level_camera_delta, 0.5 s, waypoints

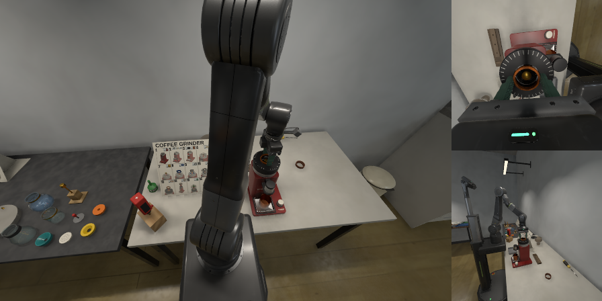R 183 540 471, 0 100 0, 8 0 -100, 57. Base. Camera 817, 0 72 69, 100 0 0

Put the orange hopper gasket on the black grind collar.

R502502500500500500496 B500500500
